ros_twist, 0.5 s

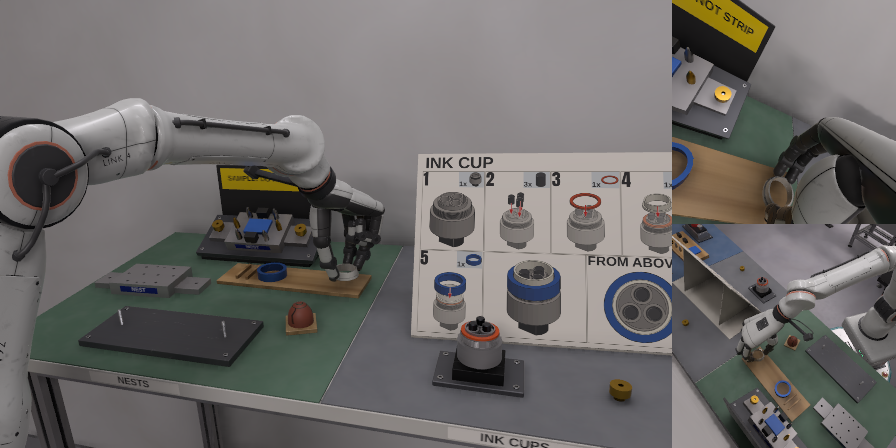R 739 69 928, 1 0 -100, 100 3 1, 38, tips 22 37 176, 33 96 177, 9 98 177, -14 61 80, -31 60 72. Camera -6 -560 1350, 72 62 -33, 64 -77 -6

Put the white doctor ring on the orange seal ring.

twist: {linear: {x: -0.009, y: -0.012, z: 0.023}, angular: {x: 0.00, y: 0.00, z: 0.00}}
gripper: {position: 0.023}
thumb: {thumb_x: 0.000, thumb_y: 0.000, thumb_z: 0.000}
index: {index_x: 0.000, index_y: 0.000, index_z: 0.000}
middle: {middle_x: 0.000, middle_y: 0.000, middle_z: 0.000}
ring: {ring_x: 0.000, ring_y: 0.000, ring_z: 0.000}
little: {little_x: 0.000, little_y: 0.000, little_z: 0.000}
